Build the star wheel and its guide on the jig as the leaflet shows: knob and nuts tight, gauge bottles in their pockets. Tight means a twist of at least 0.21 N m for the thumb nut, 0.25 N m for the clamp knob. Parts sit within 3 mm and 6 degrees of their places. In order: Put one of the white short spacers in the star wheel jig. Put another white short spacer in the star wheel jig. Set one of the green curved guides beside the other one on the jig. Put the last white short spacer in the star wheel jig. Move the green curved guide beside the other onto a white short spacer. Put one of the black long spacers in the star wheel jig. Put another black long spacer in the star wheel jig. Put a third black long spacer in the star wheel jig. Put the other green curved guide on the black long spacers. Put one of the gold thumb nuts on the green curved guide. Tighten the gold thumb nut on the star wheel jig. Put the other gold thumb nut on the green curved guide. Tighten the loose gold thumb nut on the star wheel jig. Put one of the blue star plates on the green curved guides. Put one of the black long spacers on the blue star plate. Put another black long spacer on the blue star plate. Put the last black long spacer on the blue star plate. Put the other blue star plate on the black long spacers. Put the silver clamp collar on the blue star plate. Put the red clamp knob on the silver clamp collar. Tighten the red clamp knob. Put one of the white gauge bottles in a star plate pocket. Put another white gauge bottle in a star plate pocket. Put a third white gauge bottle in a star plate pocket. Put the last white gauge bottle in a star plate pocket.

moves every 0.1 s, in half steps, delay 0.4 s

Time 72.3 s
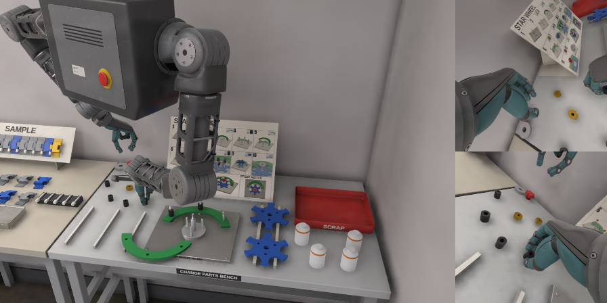C529 R421718552499600500497500600015t515531624i523560626m506562626r490540566e478640461 L399685592500600500416499446026t515473624i524433626m507433625r490460566e324566597

Rt502514496i499497498m500497498r500500497
Rt502514496i498495498m500495498
Ri498493498r500500497
R502500501m499494498r500500497
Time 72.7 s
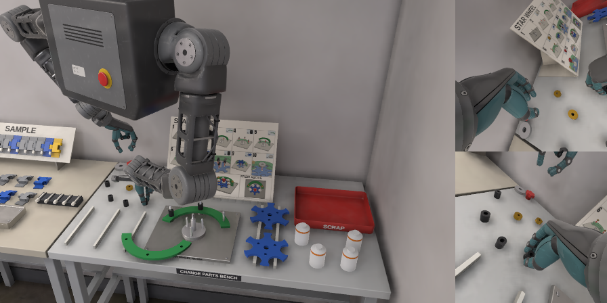C529 R421718552499600500497500600012t515530625i524555626m506559626r490540566e478640461 L399685592500600500416499446026t515473624i524433626m507433625r490460566e324566597

Rr500500497
Rr500500497
hold
Rr500501497
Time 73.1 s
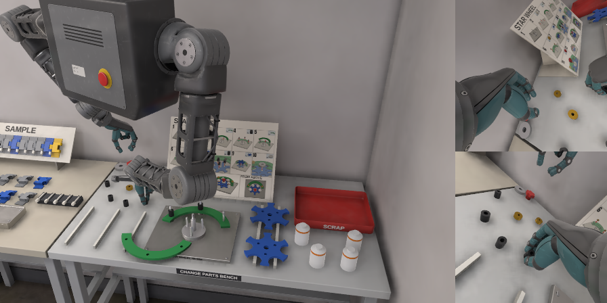C529 R421718552499600500497500600010t515533624i524557626m507560625r490540563e478640461 L399685592500600499416499446026t515473624i524433626m507433625r490460566e324566597

R501488498
R503464497
R522446488r500501499e528498475
R553440476e554496458
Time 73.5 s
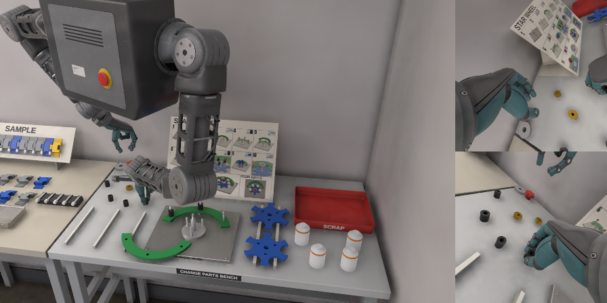C529 R421718552499600500497500600010t515533624i524556626m506559626r490540559e478640461 L399685592500600500416499446026t515473624i524433626m507433625r490460566e324566597

R585444461e575488443
R605454450t501512497r499501499e591478433
R617466443502502501500e602468432
R622476442
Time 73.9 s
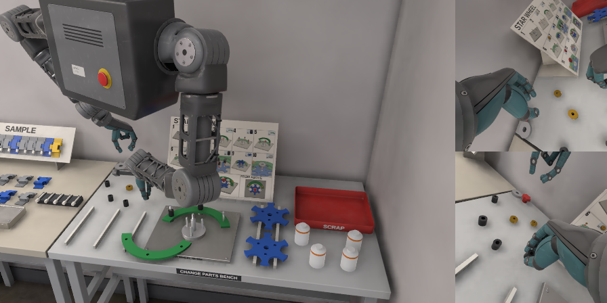C529 R427708549499600500497500600010t515533624i524556626m506559626r490542557e484640455 L399685592500600499416499446026t515473624i524433626m507433625r490460566e324566597

R624482443
R622484442
R622488442
R622492442499500502500e597414456
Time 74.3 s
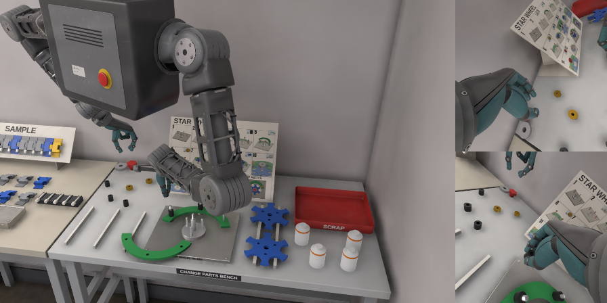C529 R450700538498600501497499600010t515533624i524556626m506559626r489543556e505633440 L399685592500600499416499446026t515473624i524433626m507433625r490460566e324566597

R614494446e588412464
R604494452502500501500e571416471
R580498461
R559504472
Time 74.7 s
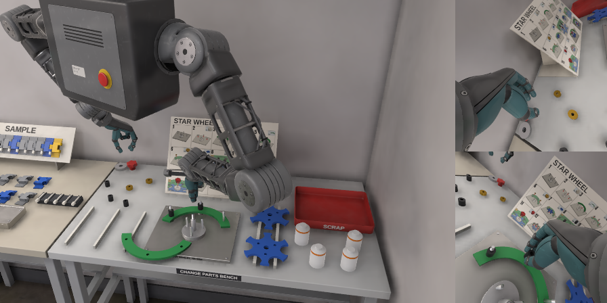C529 R472698526498600501497499600010t515533624i524556626m506559626r489543556e520622431 L399685592500600499416499446026t515473624i524433626m507433625r490460566e324566597

R534506485
R512504493
hold
hold
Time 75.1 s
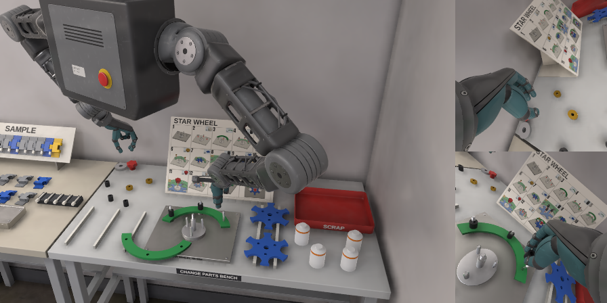C529 R494697516497600502497498600010t515533624i524556626m506559626r489543556e537603424 L400685592500600499416499446026t515473624i524433626m507433625r490460566e324566597

hold
R500502500499500502500
R500506500499500504500
R501510502501500504500
R501512502
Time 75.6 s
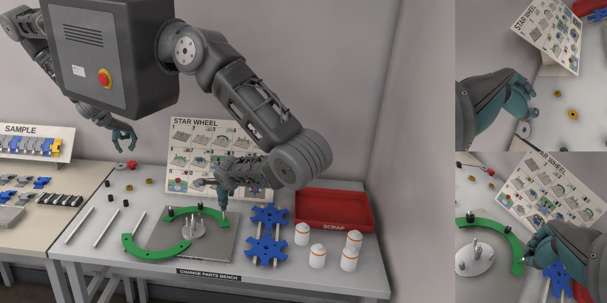C529 R495698515497600502498498600010t515533624i524556626m506559626r489543556e537602424 L399685592500600499416499446026t515473624i524433626m507433625r490460566e324566597

R502512501499500502500
R500512500
hold
R498504499
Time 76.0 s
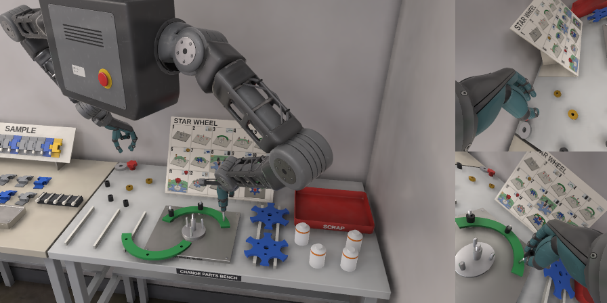C529 R495699516495600501498498600010t515533624i524556626m506559626r489543556e537602424 L399685592500600500416499446026t515473624i524433626m507433625r490460566e324566597

hold
hold
R500504500
R500524500
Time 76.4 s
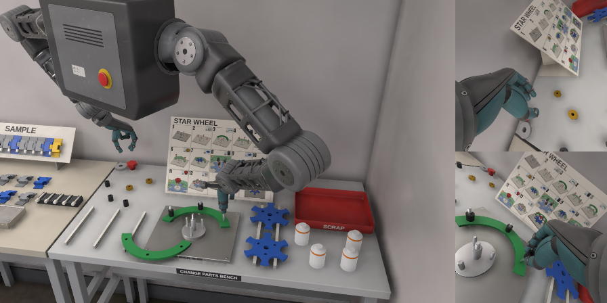C529 R495701516494600501498499600010t515533624i524556626m506559626r489543556e537604425 L399685592500600500416499446026t515473624i524433626m507433625r490460566e324566597

R500546500t501509498i499494498m500496498
R500546500t500503499i500498499m500499499
R500530500t500499500i500501500m500501500
R501514498t500497500i500504500m500503500
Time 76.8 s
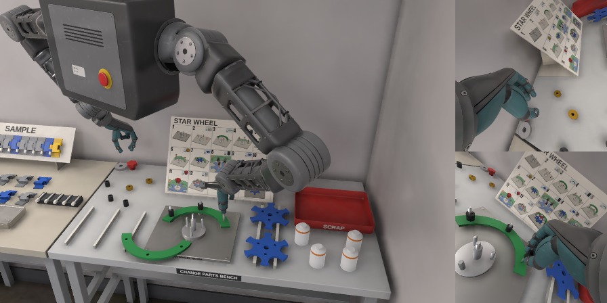C529 R495702516494600501498499600010t515533624i524556626m506559626r489543556e536605425 L399685592500600499416499446026t515473624i524433626m507433625r490460566e324566597

Rt500495500i500505500m500505500
R500500500t501493500i499512500m500508500r500498504
Rt501497500i499508500m500505500r501497506
Rr501498508
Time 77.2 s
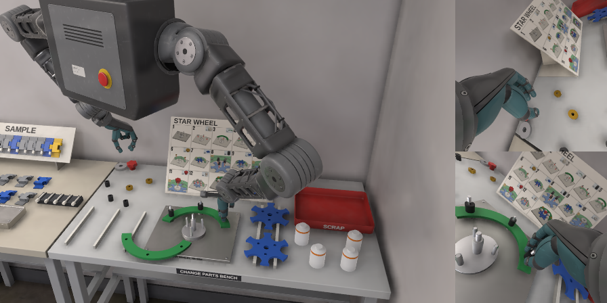C529 R495710516494600501498499600012t514532625i524557626m506560626r489543556e533609426 L399685592500600500416499446026t515473624i524433626m507433625r490460566e324566597

R500496500t500497500i500503500m501503500
R500478500500496500500t500491500i501509500m501509500r500500504
R497458497500488500500
R483446493501468498500i500505499
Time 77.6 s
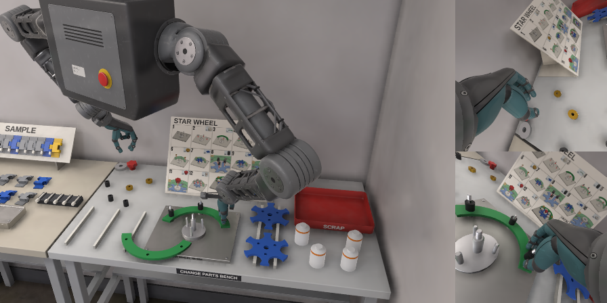C529 R495710516494600501498499600027t515526625i523567626m506567626r490541559e533609426 L399685592500600500416499446026t515473624i524433626m507433625r490460566e324566597

R465444485501448498500
R445452475502436499500
R429466464502430501500
R420478461500426500500
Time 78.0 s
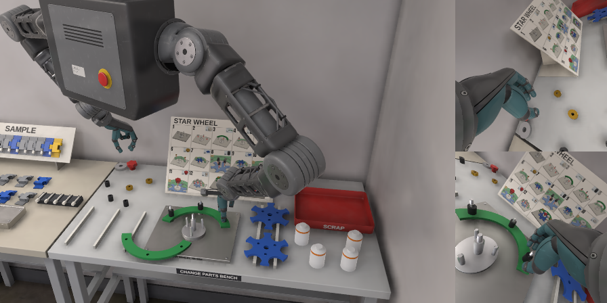C529 R495706515494600501494498600041t515519625i524575626m507575626r490540566e536606426 L399685592500600499416499446026t515473624i524433626m507433625r490460566e324566597

R417486463501426498500
R415492462501426498500
R414496460500426500500
R416500460500426500500e514530594
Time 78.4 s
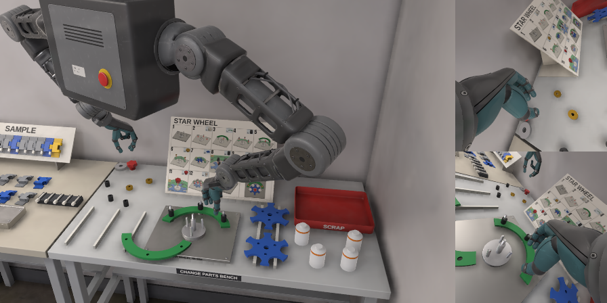C529 R484696510495600500452497588044t515517625i524576625m507576626r490540566e546598432 L399685592500600499416499446026t515473624i524433626m507433625r490460566e324566597

R414502460500426500500
R414506460500424500500
R414508460501424498500
R415512462501426498500
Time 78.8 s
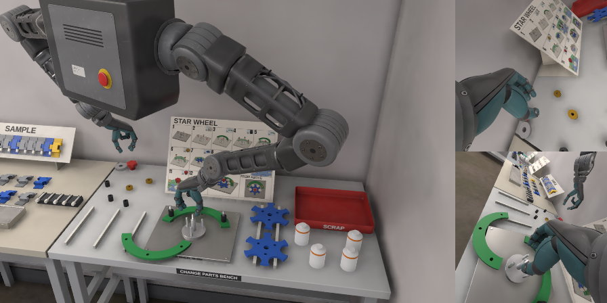C529 R467693502496600499414497551044t515517625i523576625m507576626r490540566e552600445 L399685592500600500416499446026t515473624i524433626m507433625r490460566e324566597

R415518462501426498500
R419528463501426498500
R424538467500428500500
R441546474498434499500e407542589
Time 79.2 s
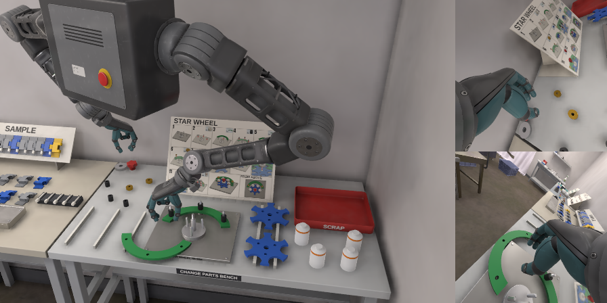C529 R449694494498600499400498499044t515517625i523576625m507576626r490540566e550609467 L399685592500600500416499446026t515473624i524433626m507433625r490460566e324566597

R458550481501444498500e417540546
R476546489501458498500e438530519
R489538495500472500500e459522504
R498522499500486500500e482512499
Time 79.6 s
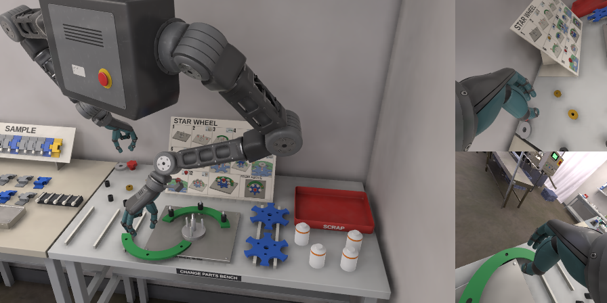C529 R433700486499600499415499447044t515517625i523576625m507576626r490540566e535620493 L399685592499600500416499446026t515473624i524433626m507433625r490460566e324566597

Re495506496
hold
hold
R500516500e495510482
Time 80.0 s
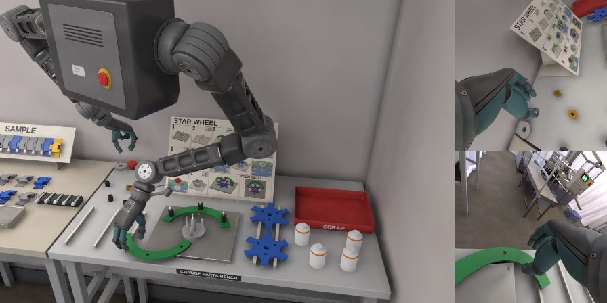C529 R427710483500600499437500422044t515517625i523576625m507576626r490540566e522627499 L399685592499600500416499446026t515473624i524433626m507433625r490460566e324566597

R500532500498500499500t500507500i500495500m500494500e489518467
R499532498e489514474
R500522500t500507500i500495500m500494500
R499510502t500505500i500496500m500494500
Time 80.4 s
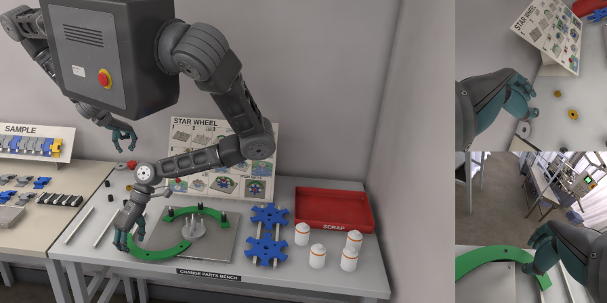C529 R427711483500600500438500421044t515517625i524576625m507576626r490540566e521628499 L399685592500600499416499446026t515473624i524433626m507433625r490460566e324566597

Rt500505500i500496500m500494500
Rt500500499i500496500m500499499
Rt500500499i500496500
Ri500495500
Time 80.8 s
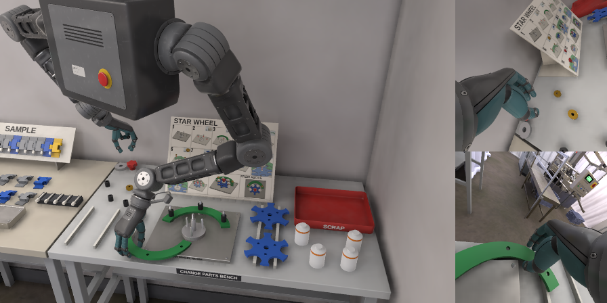C529 R427716483500600499438499421032t515524625i523571625m507570626r490540566e519630494 L399685592500600500416499446026t515473624i524433626m507433625r490460566e324566597

R500498500t500507499i500499499m499496499
R500496500t501519496i499494498m499491498r500501498
R500488500t503528491i498490496m499488496r500500497
R500478500t503529490i498487496m500486495r500500497
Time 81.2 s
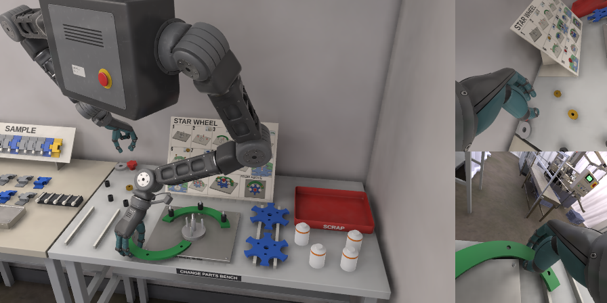C529 R426717483500600499438499421029t515524624i524567625m507568625r490540566e519631494 L399685592500600500416499446026t515473624i524433626m507433625r490460566e324566597

R500470500r500500497
R500466500i499486496r500500497
R500466500r500500497
R500472500r500501497
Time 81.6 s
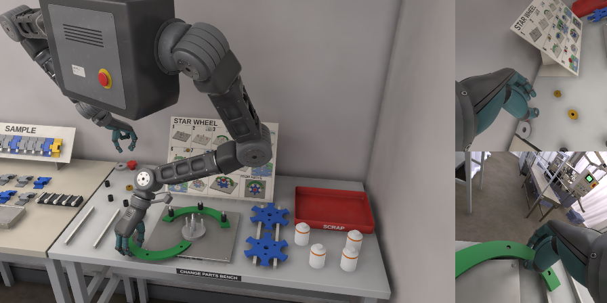C529 R426716483500600499438499421025t515527624i523566625m506567625r490540564e519630494 L399685592500600499416499446026t515473624i524433626m507433625r490460566e324566597

R500484500
R500494500m499486494r500501498
hold
Rr500501498
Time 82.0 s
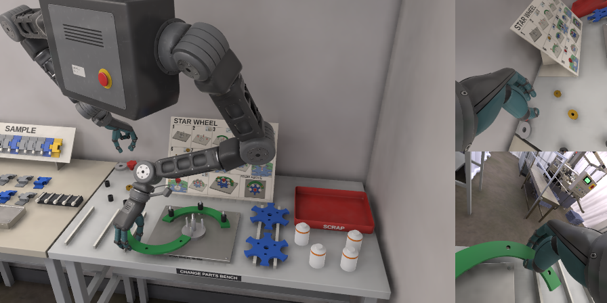C529 R426709483500600499438499421024t515527624i524566625m507567625r490540560e521629495 L399685592500600499416499446026t515473624i524433626m507433625r490460566e324566597

R500496500
R500474500
R501452502499504502500
R510446509499524502500
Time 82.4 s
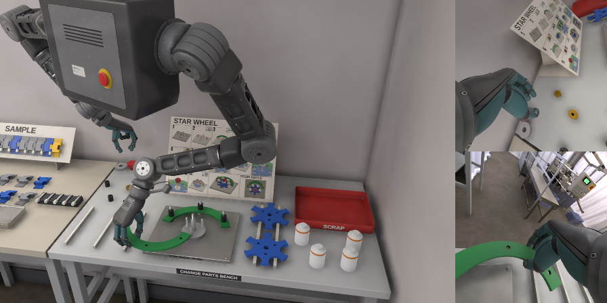C529 R427707483500600499438499421024t515527624i524566625m507567625r490542557e522628495 L399685592500600500416499446026t515473624i524433626m507433625r490460566e324566597

R521454515498546499500
R535464523498562499500
R545474532498568501500
R552484536498572501500
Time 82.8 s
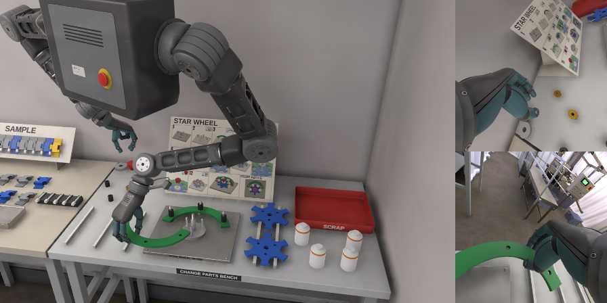C529 R426701483499600499438499422024t515527624i524566625m507567625r490542556e524627495 L399685592500600500416499446026t515473624i524433626m507433625r490460566e324566597

R552490536499574502500
R552492536499574502500
R552492536498572501500
R552494536498572499500
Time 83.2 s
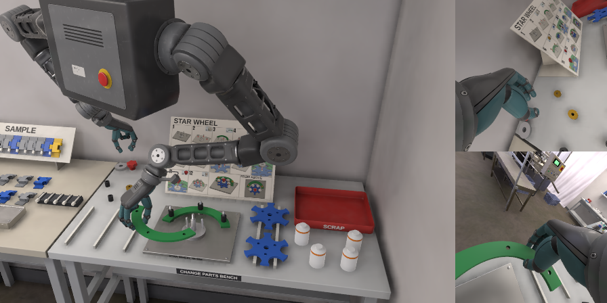C529 R433693488498600497412497453024t515527624i524566625m507567625r490542556e537622482 L399685592500600499416499446026t515473624i524433626m507433625r490460566e324566597

R552496536500572500500
R552498536499574502500
R552498536499574502500
R552500536498574501500
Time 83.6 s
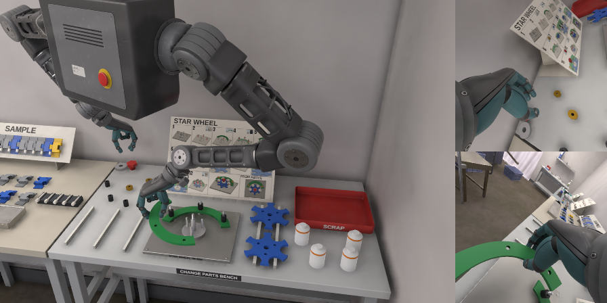C529 R445691497496600497401496513024t515527624i524566625m507567625r490542556e546613456 L399685592500600499416499446026t515473624i524433626m507433625r490460566e324566597

R552500536498574499500
R551500538498574499500
R550500536500574500500
R549502538500574500500
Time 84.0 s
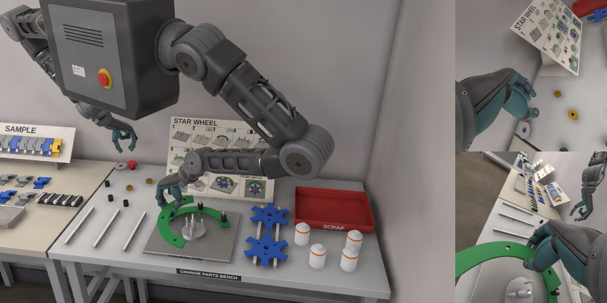C529 R455691504494600498418496557024t515527624i524566625m507567625r490542556e544609442 L399685592500600499416499446026t515473624i524433626m507433625r490460566e324566597

R549502538498574501500
R551504538498574501500e445526473
R551504538498574499500e439532482
R549504538498576499500e431540488
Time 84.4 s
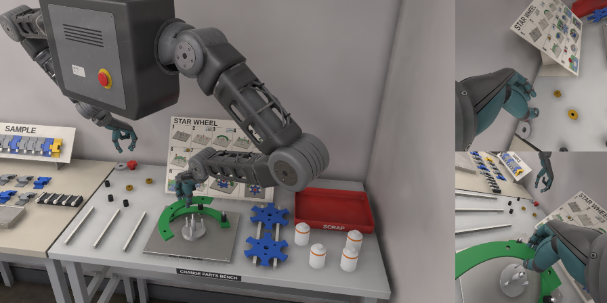C529 R466691512492600499458498591024t515527624i524566625m507567625r490542556e537608429 L399685592500600499416499446026t515473624i524433626m507433625r490460566e324566597

R546506535498574499500
R543514532498568499500
R534520525498558501500
R518532516498534501500
